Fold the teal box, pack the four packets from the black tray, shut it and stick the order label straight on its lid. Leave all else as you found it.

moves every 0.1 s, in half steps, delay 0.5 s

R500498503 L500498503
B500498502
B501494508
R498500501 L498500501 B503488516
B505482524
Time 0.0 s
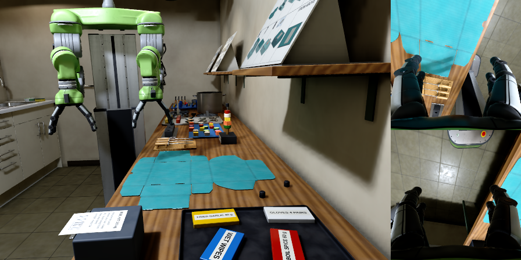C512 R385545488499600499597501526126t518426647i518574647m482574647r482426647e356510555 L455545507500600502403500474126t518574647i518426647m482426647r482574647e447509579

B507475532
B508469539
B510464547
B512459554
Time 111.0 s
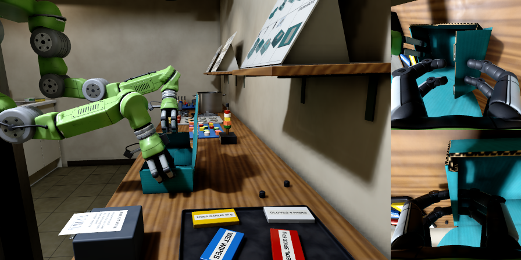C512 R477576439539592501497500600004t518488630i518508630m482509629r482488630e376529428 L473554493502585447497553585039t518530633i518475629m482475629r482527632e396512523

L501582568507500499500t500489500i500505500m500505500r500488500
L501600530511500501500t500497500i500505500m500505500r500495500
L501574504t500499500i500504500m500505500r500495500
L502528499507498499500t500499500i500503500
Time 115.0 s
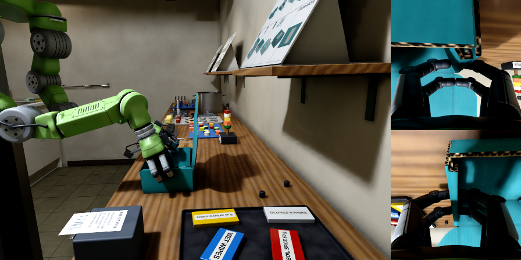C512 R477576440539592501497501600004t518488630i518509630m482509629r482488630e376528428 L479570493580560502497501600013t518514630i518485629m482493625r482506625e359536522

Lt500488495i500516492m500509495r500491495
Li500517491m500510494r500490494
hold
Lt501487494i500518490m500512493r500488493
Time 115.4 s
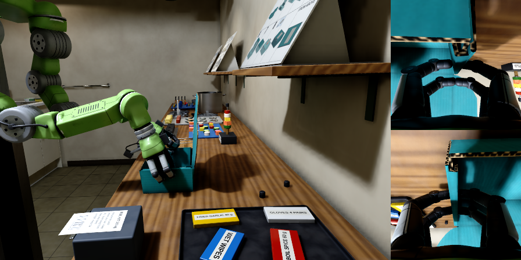C512 R477576440539592501497500600004t518488630i518508630m482509629r482488630e377528428 L480570494577564502497500600009t518512629i518487628m482493626r482506626e361535522

Lt501486493i500519489m500512492r500488492
Rt501514491m499479485 L500522500501500504500
L500526500501500507500i500520488m500514491r500487491
L500528500501500507500
Lt499484491m500514490r500486490
L498528501
hold
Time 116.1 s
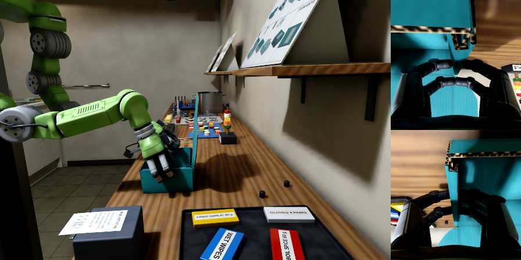C512 R477576440539592501497500600004t518488630i518508630m482509629r482488630e377528428 L480570494576565502497500600009t519512630i518487628m482493627r482506627e362535521

hold
L499530498517498509500
L500536497531498513500
L500538497534498514500
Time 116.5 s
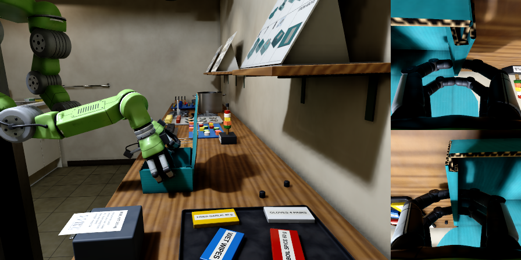C512 R477576440539592501497501600004t519488630i518508630m482508629r482488630e377528428 L480571494574568502497501600009t518512629i518487628m482493627r482506627e363534521

L499540498530500512500
L499542498529500510500
L497542500526500510500
L497540502519500508500
Lt501481490i500519492
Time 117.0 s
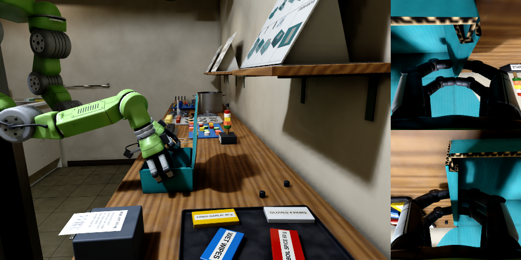C512 R477576440539592501497501600004t519488630i518509630m482508629r482488630e377528428 L480571493571570509496491600010t518513630i518486628m482493627r482506627e367534519

hold
hold
L495526507499502498500
L495514507495502494500
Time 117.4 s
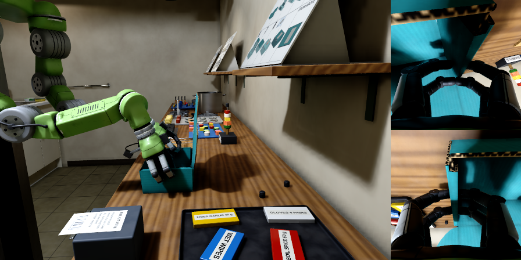C512 R477576440539592501497501600004t519488630i518509630m482508629r482488630e377528428 L480572492566571523496474596012t518515630i518487626m482493627r482506627e372532515

L498504507494502492500
L498494507494504492500
L500492503495502494500
Li500517489
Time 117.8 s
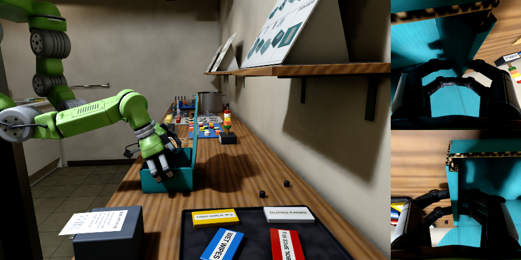C512 R477576440539592501497500600004t519488629i518509630m482509629r482488630e377528428 L480572492566571524496471596012t519516631i518487626m482493627r482506627e372532514

hold
hold
hold
L502512499508500504500
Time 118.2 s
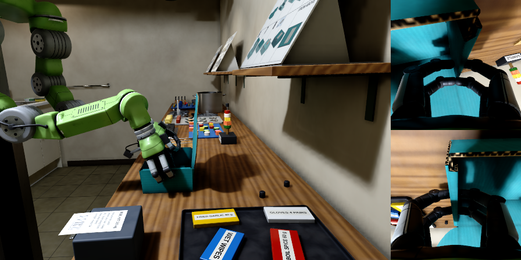C512 R477576440539592501497501600004t519488629i518509630m482508629r482488630e376529428 L479571493569570519497476597006t519511631i518490628m482493627r482506627e369533516

L503522498516498508500
L502526496517496509500
L500532497514496512500
L500538500513496513500i500516492
L500542500512496511500
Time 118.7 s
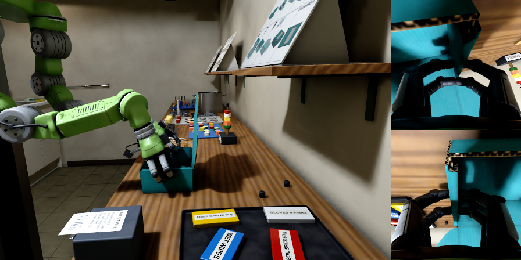C512 R477576440539592501497500600004t519488629i518509630m482508629r482488630e376528428 L479571493569569519497476597006t519511631i518490628m482493627r482506627e368533517

L498540501509498508500
hold
hold
L498540504499498511500
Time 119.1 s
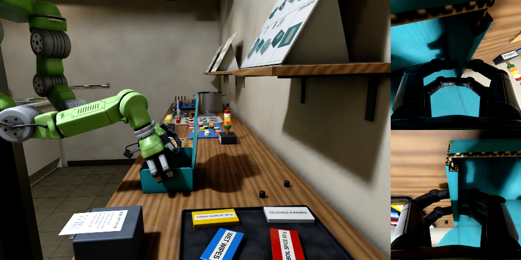C512 R477576440539592501497501600004t519488630i518509630m482508629r482488630e377528428 L480572493565571528496466594006t519513630i518491625m482494626r482505626e373532514

L498542504496494521500
L499546506497490525500
L499548506500490526500m500513493r500487493
L499548506499494518500
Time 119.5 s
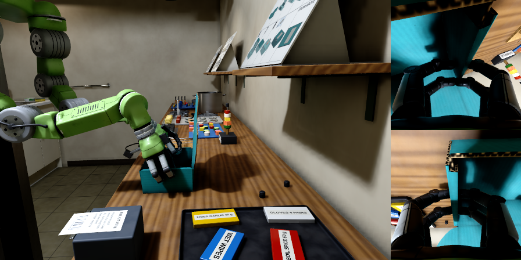C512 R477576440539592501497501600004t519488630i518509630m482508629r482488630e377528428 L480573493562571532496462592007t519514630i518491625m482494626r482505626e376531512

hold
hold
L497536502t500485491i500511493m500509497r500490497
Rt500510494i500484490m500484489r500519489 L494522499501498504500t500495497i500504498m500504499r500496499
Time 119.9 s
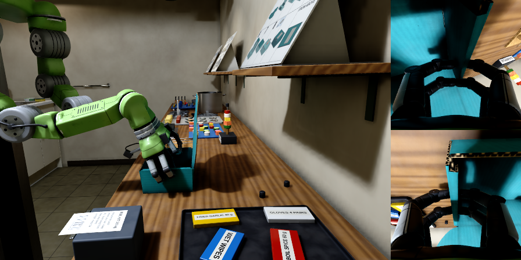C512 R477576440539592501497500600004t519488630i518509630m482508630r482488630e377528428 L480573493553578533496463593007t519515631i518492627m482494624r482506623e380529510

R498510501t500504498i500494497m500494497r500507497 L493508498501498502500t500501500i500499500m500501500r500500499
R498506501t500499500i500500501m500500501r500500501 L493496495500500500500i500499500r500500499
R500500500500500500500t500498500i500501500m500501500r500499500 L493490495m500499500r500501500
R499496498t500499500 L496482495t500500499i500498500m500498500r500501500
R498494501500500497500i500501500m500501500 L494458502t500503498i500494500m500495500r500504500
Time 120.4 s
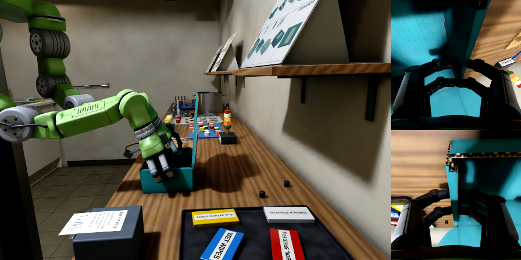C512 R477576440539592501497500600004t519488630i518509630m482508630r482488630e377528428 L480573493550580534496463593007t519515632i518492627m482494624r482506623e383527509

R500486503t500497500i500504500m500504500r500497500 L490434516498500504500t500500498i500495501m500496502r500503502
R498456501500500500500t500492501i500510500m500510500r500493499 L478436559493500513500t499504500i500491503m500491504r500509505
R495428494500496503500t500497500i500506500m500505500r500497500 L462456607487502523500t499500500i500495503m500493505r500506506
R482428468496482511500t500495500i500508500m500508500r500495500e519476492 L449470635483502527500t500503500i500492502m500490504r500509504e474494554
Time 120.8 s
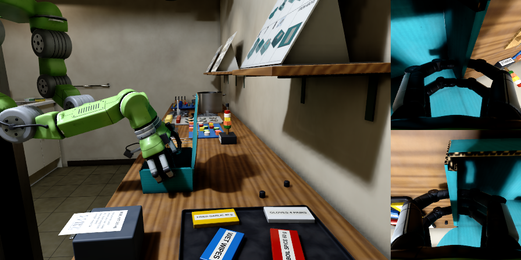C512 R477576440539592501497501600007t519486630i518509630m482509630r482486631e376528428 L480572492550580534496463593010t519518633i518492627m482494624r482508623e382527509

R470442437492466522500t500499500i500503500m500503500r500499500e529476485 L440472643481504531500t500499499i500497501m500496503r500504503e476494553
R463456412488452533500t500495501i500507500m500507500r500494500 L438474644482504532500t500503500i500494501m500493502r500507502
R459466400486444537500t500499500i500502500m500502500r500499500 L441474644482504532500t500500499i500498501m500498501r500503501
R458470396486440540500t500494500i500506500m500507500r500494500 L444476645482504532500t500504500i500495500m500494500r500506500
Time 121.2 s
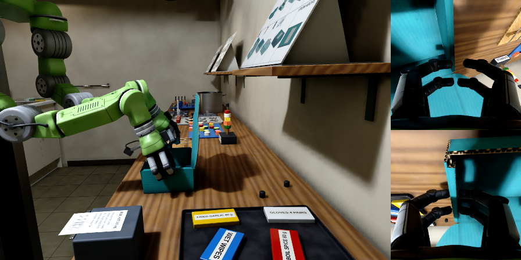C512 R477572440539592501496500600015t519482630i518514630m482513630r482483630e376527428 L478562496547582532498465594018t519520631i518486628m482488626r482512625e381525511

R460470402484444538500t500495500i500505500r500495500 L444474645482504532500t500501500i500499500m500498500r500502500
R474478436490464526500 L444474642482504532500t500505500i500495500m500495500r500505500
L447478629482504529500m500496500
R495498497498496504500 L465486584489502519500
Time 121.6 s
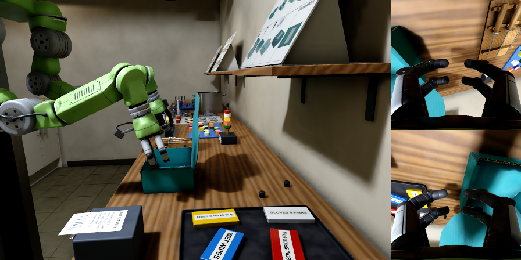C512 R471559429526596504475503597026t519478631i518521630m482520630r482479630e381522425 L466556524531593519507478597026t518522631i518479630m482480630r482520630e375523522

L482494535496500508500
Rm500501501
hold
hold
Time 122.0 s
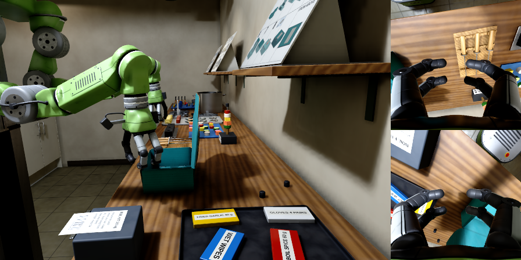C512 R463554410502600501441501581038t519473631i518527630m482527630r482473631e389513420 L455551553510599505513494599033t519525631i518476631m482476631r482525630e379514531

hold
B502497500
L498500501 B509488500
B518476500
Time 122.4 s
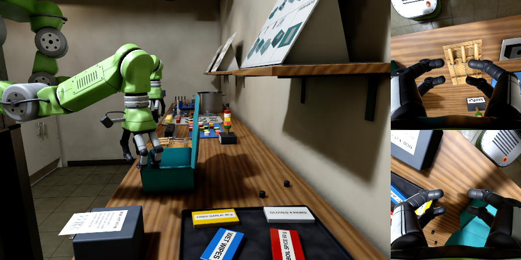C512 R462554410501600500440501580039t519472631i518527630m482527630r482473631e389513420 L450549564502600499514501599039t519528630i518473631m482472631r482527631e381509536

B527464500
B533456499
B536452499
B535453499
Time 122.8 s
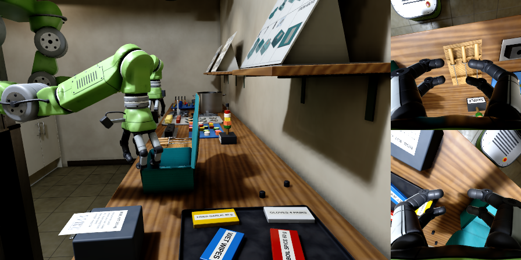C512 R462554410501600500440501580039t519472631i518527630m482528631r482473631e390513420 L450549563502600500514500599039t519528630i518472631m482472631r482527631e382509536

B530459500
B523468500
B515480500
hold
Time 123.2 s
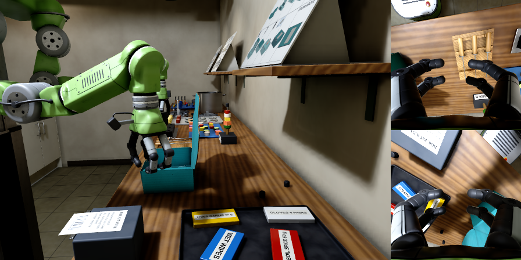C512 R474554394501600500440501580039t519472631i518527630m482528631r482473631e404513401 L462549547502600500514500599039t519528630i518472631m482472631r482527631e396509517

hold
hold
hold
hold
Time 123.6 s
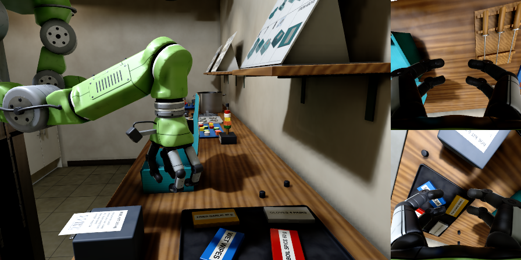C512 R486555378500600500440500580039t519472631i518527630m482528631r482473631e412513389 L474549532501600500514499599039t519528630i518472631m482472631r482527631e405509505

hold
hold
hold
hold
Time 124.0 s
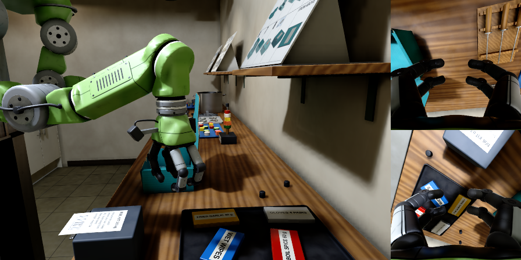C512 R486553378501600500440501580039t519472631i518527630m482528631r482473631e414513388 L474549532502600500514500599039t519528630i518472631m482472631r482527631e406509503

hold
hold
Rt500497503i500503503m500503503r500497503
Rt500487511i500515512m500514512r500485512
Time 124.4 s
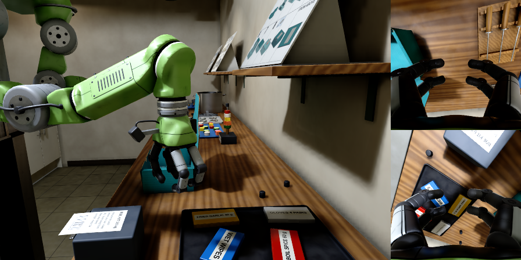C512 R487554377500600500440500580039t519472631i518527630m482528631r482473631e414513387 L475549530501600500514500599039t519528630i518472631m482472631r482527631e406509503

Rt500470516i500532517m500531516r500468516
Rt500463512i500539512m500539511r500461512
Ri500526505m500526505r500474505
Rt500485499i500515499m500515499r500485499
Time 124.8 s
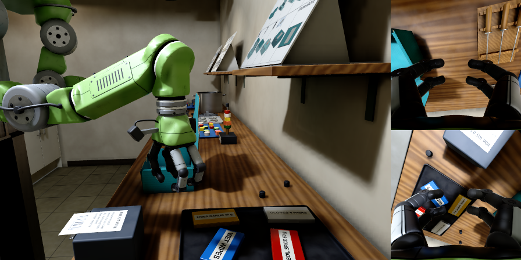C512 R487554377501600500440501580039t519472631i518527630m482528631r482473631e414513387 L475549531502600500514500599039t519528630i518472631m482472631r482527631e406509503

Rt500493499
hold
Rt499500500i500499500m500499500r500501500
R514504492500490500500t500506500i500495500m500495500r500505500
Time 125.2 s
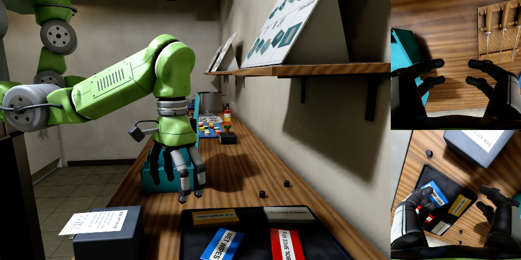C512 R487554377501600500440500580100t519442647i518559647m482559647r482441647e414513387 L475549531501600500514500599039t519528630i518472631m482472631r482527631e406509503

R535512483500476500500t500507500i500494500m500494500r500506500
R552518479500468500500t500510500i500491500m500490500r500510500
R558520479500466500500t500504501i500495501m500495501r500505501
R558520479500466497500t500496500i500501500m500500499r500500499
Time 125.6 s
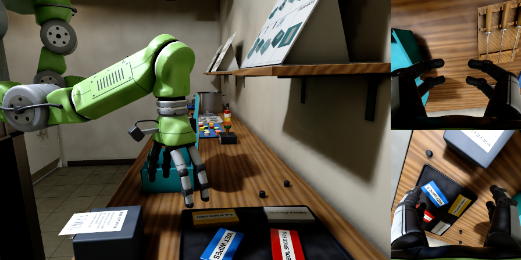C512 R487554377501600500440501580126t519426647i518573647m482573647r482427646e414513387 L475549531501600500514500599039t519528630i518472631m482472631r482527631e406509503

R555520479500464497500t500500499i500497499m500497499r500503499
R552522479499464496500t500507499i500491499m500491499r500509499
R552520482499466496500t500512499i500490499m500488500r500512500
R538514487499476498500t500511500i500488500m500487500r500513500
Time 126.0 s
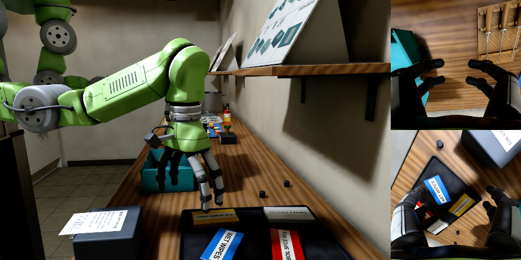C512 R496558373499600500425499567111t519437647i518564647m482563647r482437647e424513385 L475549531502600500514500599039t519528630i518472631m482472631r482527631e406509503

Rt500508500i500489500m500494500r500506500
Rt500505500i500494500m500494500r500506500
R496498501499500496500t500505500i500496500
Rt500499500i500492500m500492500r500508500
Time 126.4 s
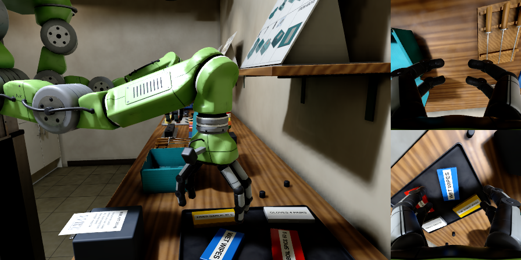C512 R507562369500600501411500546099t519442647i518557646m482556646r482444646e434513382 L475549531502600500514500599039t519528630i518472631m482472631r482527631e406509503

Rt500508501i500480499m500480499r500520499
Rt500501500i500499500m500499500r500501500
R502532499t500504499i500506500m500505500
R504578499501502502500t500501499
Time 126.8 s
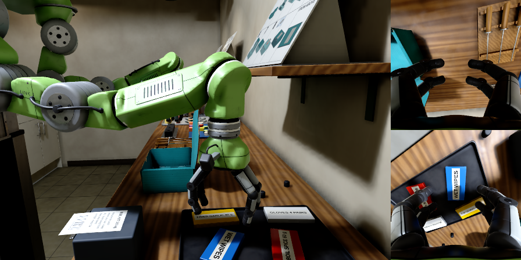C512 R510563368500600500409500542082t519450647i518548646m482548646r482452646e437512382 L475549531501600500514500599039t519528630i518472631m482472631r482527631e406509503

R501598502t500501500
R498586501499502498500r500498500
R496554501
R496522501
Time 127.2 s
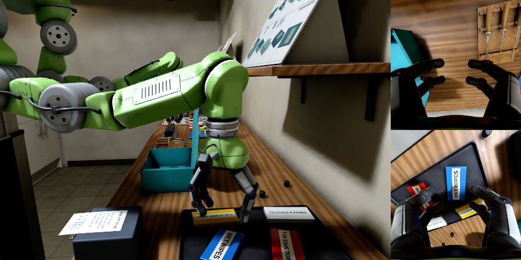C512 R510564368501600500409501542068t519454647i518538646m482538646r482462646e436513382 L475549531501600500514500599039t519528630i518472631m482472631r482527631e406509503

hold
Rt500501500i500499500m500499500r500501500
Rt500505500i500495500m500495500r500505500
hold
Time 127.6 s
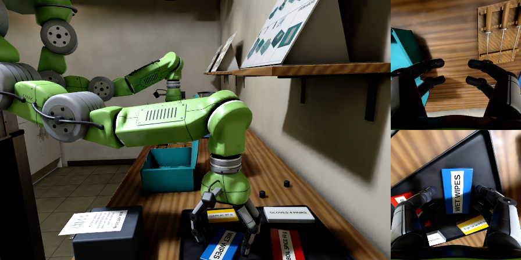C512 R510583368500600500410500543074t519455647i518545646m482544646r482456646e436518382 L475549531501600500514500599039t519528630i518472631m482472631r482527631e406509503

Rt500505500i500495500m500495500r500505500
Rt500502500
Rt500506499i500491499m500491499r500509499
Rt500503500i500497500m500497500r500503500
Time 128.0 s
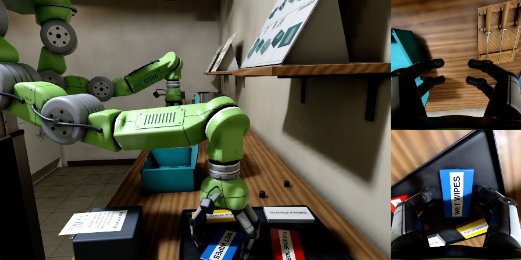C512 R510583368501600500410501543071t519456647i518544646m482543646r482457646e436519382 L475549531501600500514500599039t519528630i518472631m482472631r482527631e406509503

Rt500505500i500495500m500495500r500505500
Rt500501500i500499500m500499500r500501500
Rt500506499i500490499m500490499r500510499
Rt500511498i500482497m500482497r500517497
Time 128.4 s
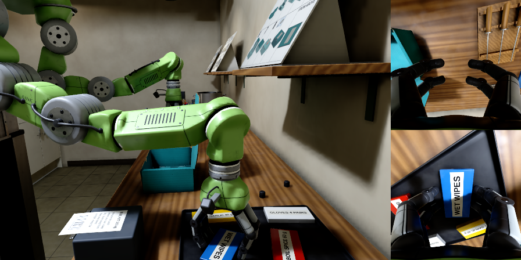C512 R510583368501600500410501543062t519461647i518539646m482539646r482461646e436519382 L475549531501600500514500599039t519528630i518472631m482472631r482527631e406509503

Rt500514497i500478495m500478495r500521495
Ri500480495m500480495r500521495
hold
R498466501i500481496
R500422503
R488404514500504500500
R468412533501512502500
R439438561501522502500
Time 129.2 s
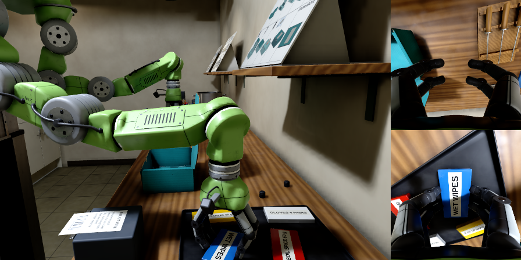C512 R510583368501600500410501543052t519465646i518533646m482533646r482465646e436519382 L475549531501600500514500599039t519528630i518472631m482472631r482527631e406509503

R415458586501532502500
R401474600501536502500
R400480603500538503500
R408486609501540504500
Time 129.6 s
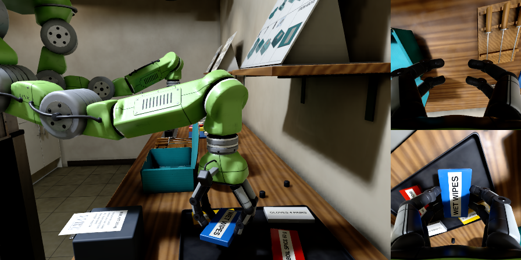C512 R509569370501600500411501545052t519465646i518533646m482533646r482465646e435516382 L475549531501600500514500599039t519528630i518472631m482472631r482527631e406509503

R421490616502540503500
R437490627502542503500
R451492634502544503500e475484533
R463492640502542503500
